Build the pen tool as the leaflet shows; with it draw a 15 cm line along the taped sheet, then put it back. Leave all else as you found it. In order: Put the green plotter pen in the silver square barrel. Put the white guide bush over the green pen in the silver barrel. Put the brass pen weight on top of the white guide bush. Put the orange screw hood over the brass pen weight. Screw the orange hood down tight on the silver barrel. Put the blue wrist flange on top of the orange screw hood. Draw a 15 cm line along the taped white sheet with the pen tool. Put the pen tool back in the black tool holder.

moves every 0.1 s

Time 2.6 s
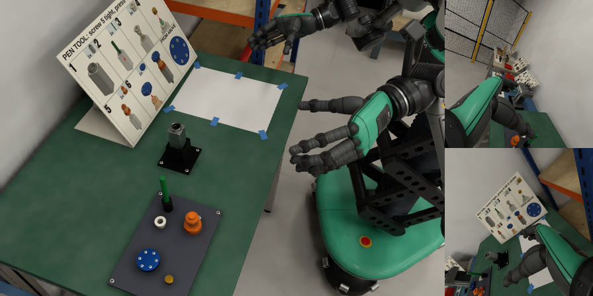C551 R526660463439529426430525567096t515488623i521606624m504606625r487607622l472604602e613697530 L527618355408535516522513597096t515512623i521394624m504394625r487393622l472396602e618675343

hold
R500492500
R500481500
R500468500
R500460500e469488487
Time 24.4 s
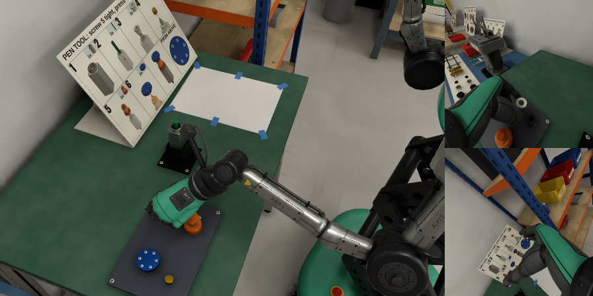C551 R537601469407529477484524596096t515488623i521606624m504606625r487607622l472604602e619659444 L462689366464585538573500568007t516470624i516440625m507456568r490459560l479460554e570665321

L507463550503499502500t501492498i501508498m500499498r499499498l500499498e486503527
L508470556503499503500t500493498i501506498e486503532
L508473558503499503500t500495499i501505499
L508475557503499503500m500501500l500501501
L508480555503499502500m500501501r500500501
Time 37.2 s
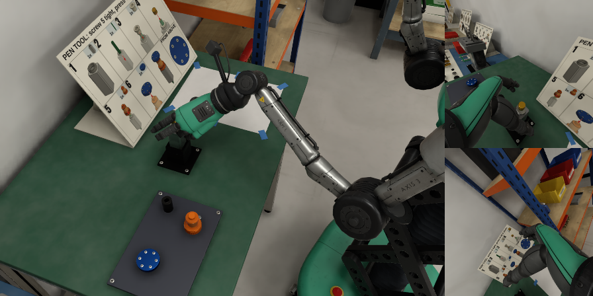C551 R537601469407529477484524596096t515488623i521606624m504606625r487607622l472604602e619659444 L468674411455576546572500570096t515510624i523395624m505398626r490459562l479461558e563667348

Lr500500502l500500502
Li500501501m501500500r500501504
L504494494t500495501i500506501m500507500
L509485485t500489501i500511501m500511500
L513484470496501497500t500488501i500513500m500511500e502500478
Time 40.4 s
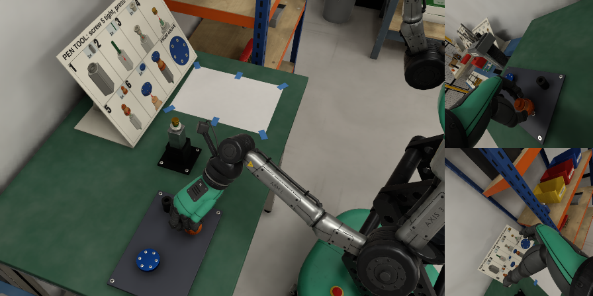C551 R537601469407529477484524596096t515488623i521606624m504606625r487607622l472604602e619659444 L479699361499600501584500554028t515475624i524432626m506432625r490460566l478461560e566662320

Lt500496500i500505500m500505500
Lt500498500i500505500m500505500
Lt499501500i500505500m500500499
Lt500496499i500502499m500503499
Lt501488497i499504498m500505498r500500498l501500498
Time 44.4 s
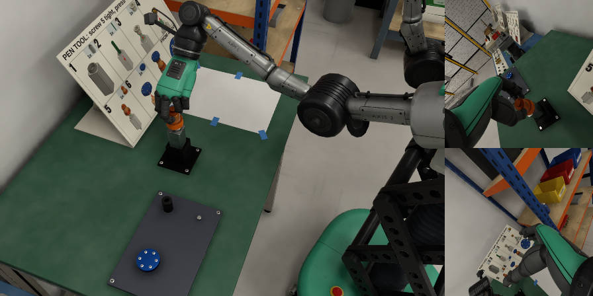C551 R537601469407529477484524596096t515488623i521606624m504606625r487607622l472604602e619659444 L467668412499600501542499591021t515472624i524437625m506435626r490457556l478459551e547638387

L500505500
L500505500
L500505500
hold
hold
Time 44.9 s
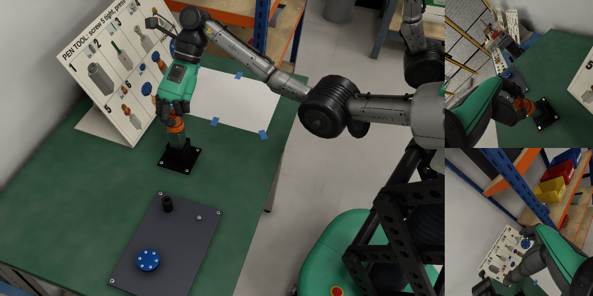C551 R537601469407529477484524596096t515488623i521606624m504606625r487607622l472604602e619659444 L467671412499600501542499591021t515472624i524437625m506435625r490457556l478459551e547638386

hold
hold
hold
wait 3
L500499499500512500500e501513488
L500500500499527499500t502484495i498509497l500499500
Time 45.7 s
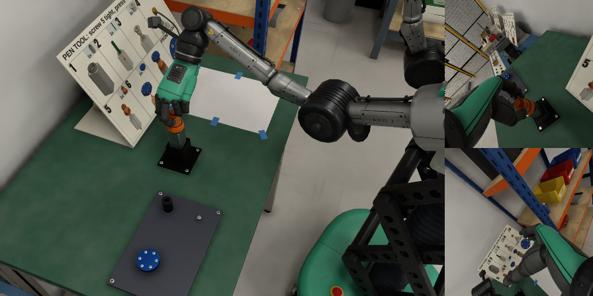C551 R537601469407529477484524596096t515488623i521606624m504606625r487607622l472604602e619659444 L467670412499600501551500586021t516472624i524437625m506436625r490457556l478459551e547640385

L501500500499544499500
L501500500500555500500e511539458
L501499498501561501500e499532438
L501500499501562500500e493520434
L501500499501562500500t499483495m500507497
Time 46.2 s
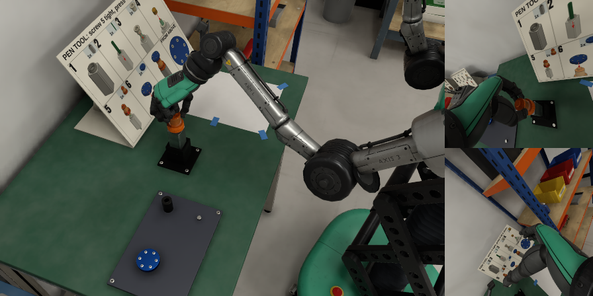C551 R537601469407529477484524596096t515488623i521606624m504606625r487607622l472604602e619659444 L467671412500600500600500506021t517472624i523437625m506436625r490457556l478458551e549655362

L501500500501562500500
L501500499501562500500
L500500499501562500500
L500500499501562499500
L499500499501562499500
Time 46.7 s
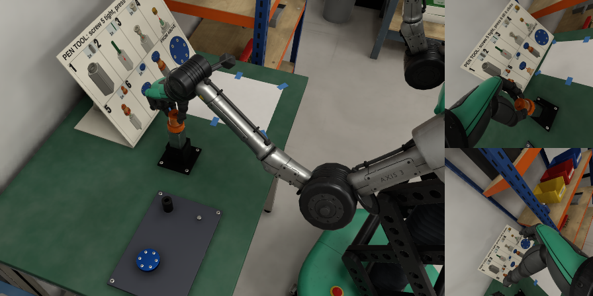C551 R537601469407529477484524596096t515488623i521606624m504606625r487607622l472604602e619659444 L468671412499600499552500415021t516472624i523437625m506436625r490457556l478458551e544652345

L499500498501562499500
L499500499501560499500t499487497i499507498m500506498
L499500499501551499500t500496499i500502499m500502499
L500500499501537499500t500501500i500499500m500499500
L499501499501509499500t500501500i500499500
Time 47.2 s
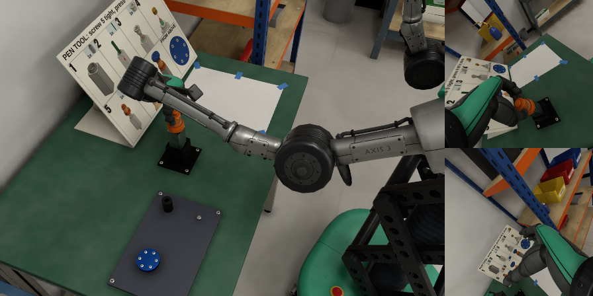C551 R537601469407529477484524596096t515488623i521606624m504606625r487607622l472604602e619659444 L468671412499600501471500404024t517474624i524435625m506435625r490457556l478458551e531635353

L499502499500482499500t499502500i500498500m500498500
L499504499500458500500t499502500i500498500m500497500
L500504499500445500500t500505500i499493500m500494500r500501501l500501501e528542475
L501504499500439500500t499510500i499487500m500489500r500501502l500500503e530538482
L501503500500438500500i500487500m500490500r500502506l500501504e528531493
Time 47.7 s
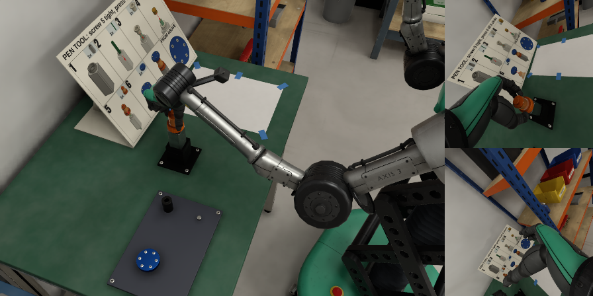C551 R537601469407529477484524596096t515488623i521606624m504606625r487607622l472604602e619659444 L467673411500600500549500413042t516481624i523424625m506425625r490458558l478458553e541650345

L501503502500438500500i501494500r500501504l501502506
L500505502500438500500r500503504
L500505501500438500500r500502503l500500502
L500505500499437500500i500501500r500501503l500500502
L500504501498437500500
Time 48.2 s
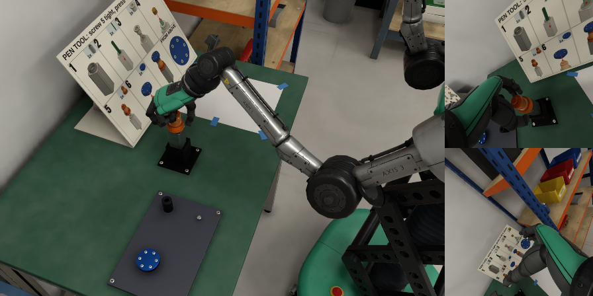C551 R537601469407529477484524596096t515488623i521606624m504606625r487607622l472604602e619659444 L468675411500600502600500492049t515485624i524421625m506421625r490461564l478460558e550657354

L500504502498438500500e494484545
L500504502498438500500r500499501e488474545
L499504500498439500500t500497500i500503500m500503500r500499502l501501501
L500503500499448499500t500495500i500505500m500505500
L502501501499461499500t500495500i500505500
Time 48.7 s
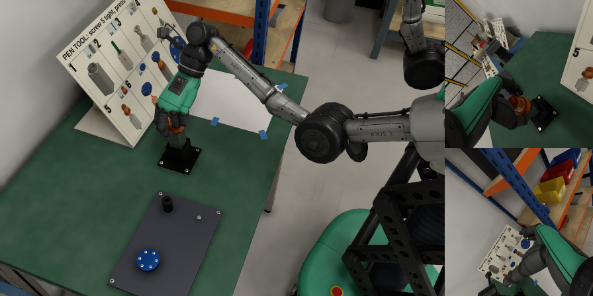C551 R537601469407529477484524596096t515488623i521606624m504606625r487607622l472604602e619659444 L467678412500600502552499585042t515482624i524425625m506425625r490460566l479461560e545645376

L502500500499478499500t500496500i500505500m500505500
Lt500501500i500505500m500505500
L501500500499499500500i500505500m500505500
Li500505500m500505500
Li500501500m500505500
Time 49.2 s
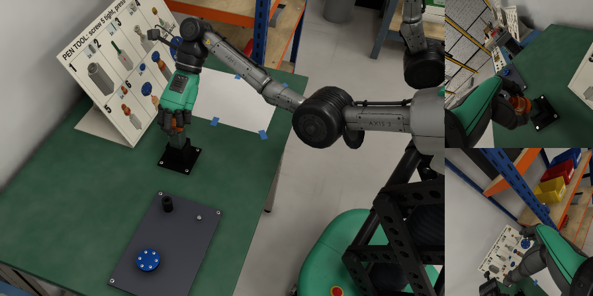C551 R537601469407529477484524596096t515488623i521606624m504606625r487607622l472604602e619659444 L467678412499600500541500591036t515483624i524432626m506432625r490460566l479461560e544640381

L500500500t500497500i500502500m500501500
Lt501490499i499504499m500502499r500500498l500500498
Lt501492499i499503499
Lt500499500i500501500m500501500r500499500l500500501
Lt500503500i500499500m500500501r500500502
Lt500504500i500498500m500499500l500500501
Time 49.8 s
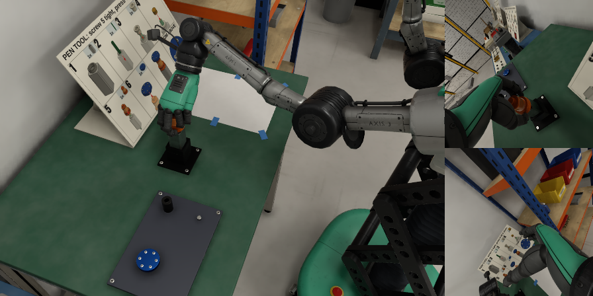C551 R537601469407529477484524596096t515488623i521606624m504606625r487607622l472604602e619659444 L467678412500600500541500591036t515482624i524431626m506432626r490459566l479461560e544640381

Lt500504500i500498500m500498500
Lt500504500i500497500m500497500
Lt500505500i500492500m500492500
Lt500502500m500491499
Lt500499500m500494499
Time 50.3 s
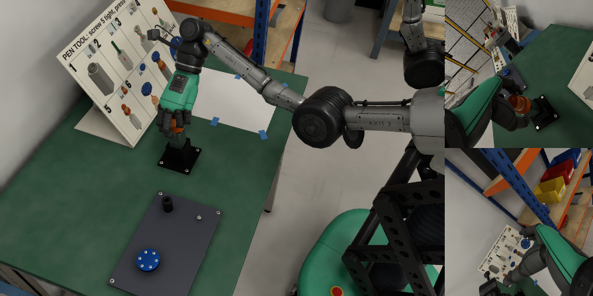C551 R537601469407529477484524596096t515488623i521606624m504606625r487607622l472604602e619659444 L467678412500600500541500591050t515488624i524423626m506424626r490460567l479461560e544640381

Lt500497500
hold
L500499501500501500500t500498500r500500499
L500499501500503500500t500495500i500505500m500504500
L500500501500504500500t500495500i500506500m500505500
L500500500500503500500t500495500i500506500
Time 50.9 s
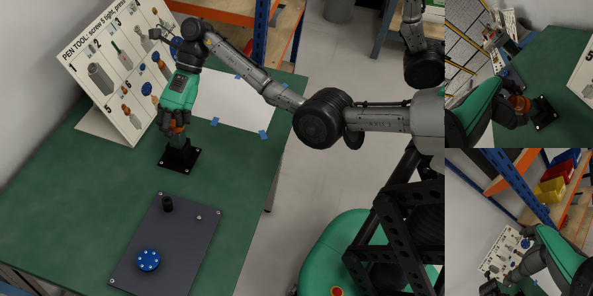C551 R537601469407529477484524596096t515488623i521606624m504606625r487607622l472604602e619659444 L467678412500600500544500590042t515482624i524426626m506425625r490460566l479461560e544640381

Lt500496500i500506500m500505500
Lt500496500i500506500m500505500
Lt500501500i500502500
Lt500501500m500505500
Lt500494499i499505499m500501500l500500499
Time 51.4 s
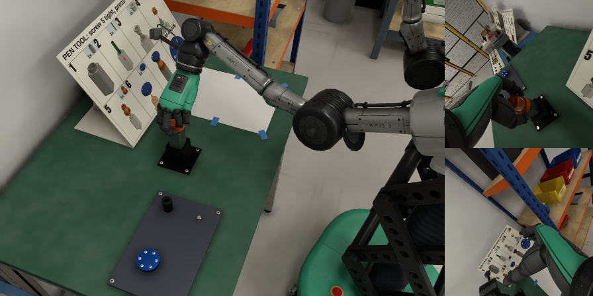C551 R537601469407529477484524596096t515488623i521606624m504606625r487607622l472604602e619659444 L467678412500600500545500589036t515481625i524430626m506430625r490460566l479461560e544641380

Lt501485497i499508498m500503498r500500498l501500498
L501500500500501500500t501484497i499508498m500503498r500500497l501500497
L501500500501511500500t501487497m500504498r500500497
L501499500501523500500t501488498r500500497l501500497
L500500499501539500500r500500497
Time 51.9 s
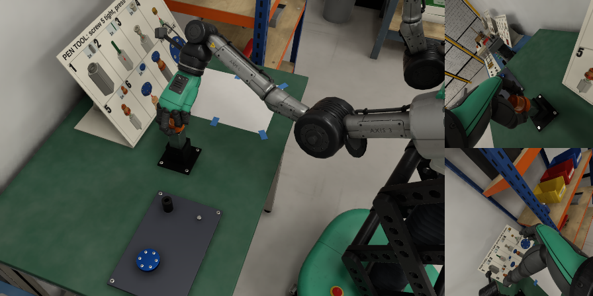C551 R537601469407529477484524596096t515488623i521606624m504606625r487607622l472604602e619659444 L467678412500600501558499582033t515478624i524430626m506430625r490460562l479461556e546645377

L500500499500551500500r500500497l500500498
L501500499500559500500t501487497i499509498m500505499r500500497l500500498e507527447
L501500500500560500500t501485497l500500498
L501500500501561500500t501484496i499511497m500506498r500499498l500499498
L501500500501560500500t501483496m500507498
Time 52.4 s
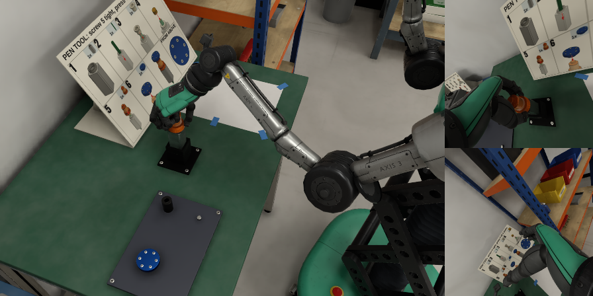C551 R537601469407529477484524596096t515488623i521606624m504606625r487607622l472604602e619659444 L468678412500600500600500498033t515478624i524430626m506430625r491460558l479461553e549657353

L501500500501560500500r499499498l500499499
L500500499501560500500r499499499l500499499
L500500499501560499500
L499500499501560499500
L499500499501560499500r500498499l500499499
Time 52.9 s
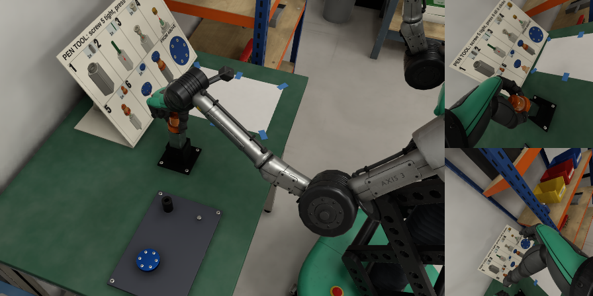C551 R537601469407529477484524596096t515488623i521606624m504606625r487607622l472604602e619659444 L468678412499600499548499412033t515478624i524431625m506431625r490459557l478459552e542650342

L499500499501560499500t501486497i498509498m500505499r500499499
L500500500501552499500t500494499i499504499m500502499
L500499500501540499500t500501500i501500500m500499500r500501501l500501501
L501499500501514499500t500501500i501499500r500501501
L501499499500487500500t500501500i500498500m500498500
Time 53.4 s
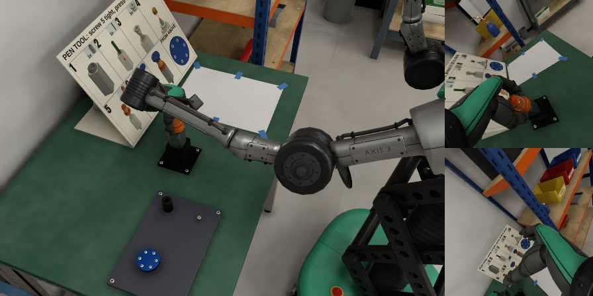C551 R537601469407529477484524596096t515488623i521606624m504606625r487607622l472604602e619659444 L468678413500600500475500403036t515480624i525429626m506430625r490459557l478459552e532636352

L500500499500463500500t500501500i500497500m500497500
L500500499500449500500t500504500i500495500m500495500
L501500500500442500500t500505500i500494500m500494500r500500503l501500502e526533476
L501499501500440500500t500503500i499495500r500501504l501501505
L501499502500440500500r500499505
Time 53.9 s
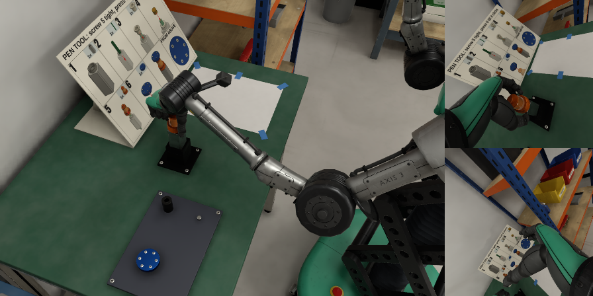C551 R537601469407529477484524596096t515488623i521606624m504606625r487607622l472604602e619659444 L468678412500600500556499417047t515485624i524422626m506423625r490459560l478460554e542651340

L500499501500440500500r500501505
L500500501500439501500r500501505l500500502
L500500500499439501500r500501503l500500502
L500499501499439500500
L500499501499439499500l500500501
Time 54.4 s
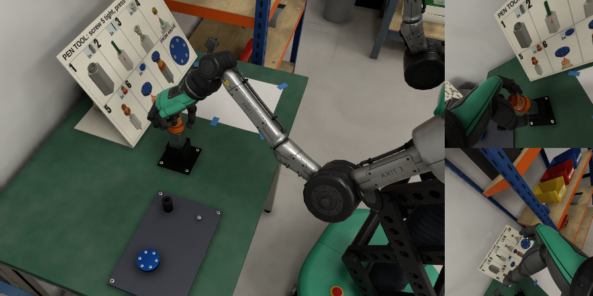C551 R537601469407529477484524596096t515488623i521606624m504606625r487607622l472604602e619659444 L468678412500600502600499507048t515485624i524421626m506422625r490460566l478460558e548656353

L500500501498439499500
L500500501498440500500t500498500i500502500m500501501l501501501
L500499501498448500500t500495500i500505500m500504501
L501498501498459499500i500505500m500505500
L502498500498475499500t500496500i500506500m500505500
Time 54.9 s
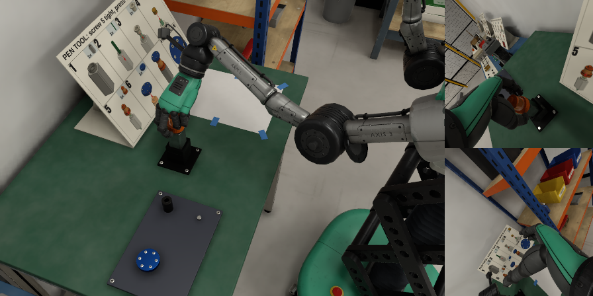C551 R537601469407529477484524596096t515488623i521606624m504606625r487607622l472604602e619659444 L467678412500600502558498581043t515482624i524425626m506424626r490460566l479461559e545644377

Lt500496500i500506500m500505500
Lt500496500i500506500m500505500
L500500500t500501500i500501500m500502500
Lt500495499i499503499m500502499
Lt501487497i499506498m500505498r500500498l500500498
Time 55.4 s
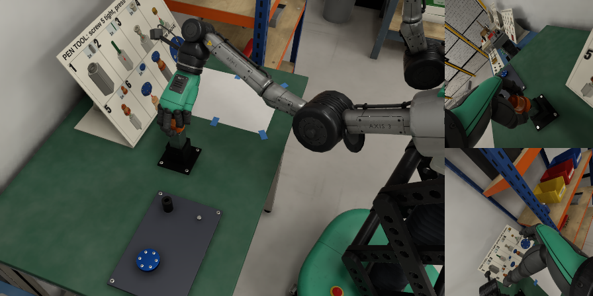C551 R537601469407529477484524596096t515488623i521606624m504606625r487607622l472604602e619659444 L468678412500600501546499589036t515479624i524430626m506429626r490460566l479461559e544641380

L501500500500501500500t501482496i499509498m500508497r500500497
L500500500500511500500r500500497l501500497
L499500499500525500500t501483496i499510498m500508497r500500497
L500500499501541500500r500500497l501499497
L500500500501553500500m500508498r500500497
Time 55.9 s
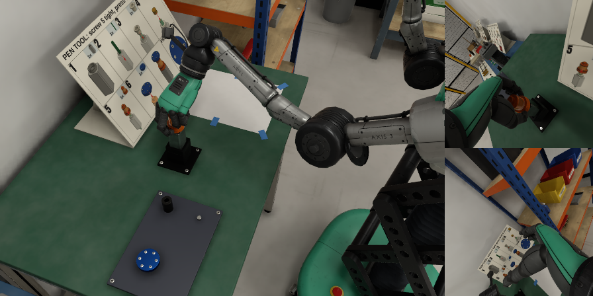C551 R537601469407529477484524596096t515488623i521606624m504606625r487607622l472604602e619659444 L467678412500600501571499571033t515477624i524431625m506430625r490460561l479461556e546649372

L501499500500559501500e506526447
L500499500500560501500r500499497l500500498
L500500500501560500500
L500500500501560500500
L501500500501560500500r499499498l500499499
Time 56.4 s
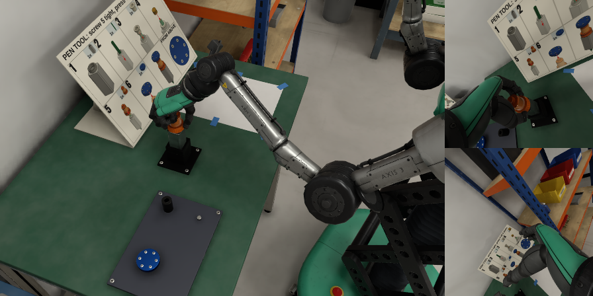C551 R537601469407529477484524596096t515488623i521606624m504606625r487607622l472604602e619659444 L468678412500600500597500475033t515477624i524430625m506430625r491460558l479460553e548656348

L501500500501560500500
L500500500501560499500
L499500500501560499500r500498499l500499499
L499500500501560499500
L500500500501559499500t501487497i499507498m500506498
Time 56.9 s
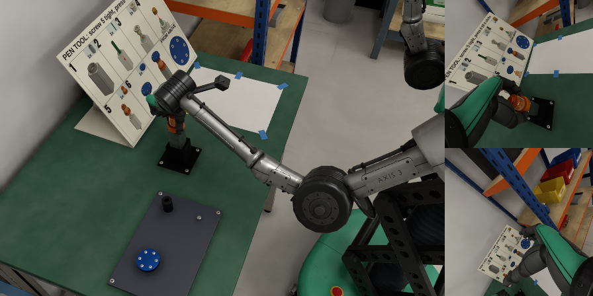C551 R537601469407529477484524596096t515488623i521606624m504606625r487607622l472604602e619659444 L468678412499600499536499407033t515477624i524431625m506430625r490458556l478459551e538647342

L500500500501551499500t500495499i499503499m500502499r500501500
L500499500501539500500t500501500i500499500m500499500l500501501
L500499500501512500500i500498500
L501499500500485500500t500501500i500498500m500498500
L500500499500461500500t500501500i500497500m500497500
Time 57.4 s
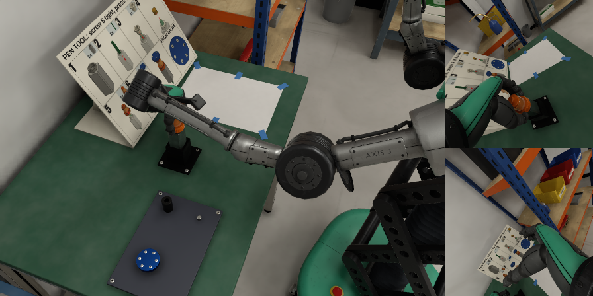C551 R537601469407529477484524596096t515488623i521606624m504606625r487607622l472604602e619659444 L468678413500600500484500401037t515480624i524429625m506428625r490459556l478459552e533638349

L500500499500447500500t500504500i500494500m500494500r500500501l501500501
L501500499500441500500t500506500i500494500m500494500r500501504l501502502e526532475
L501499501500440500500t500504500r500501503l501501505
L501499502500440500500r500501506
L500499502500440501500m501500500l500500503
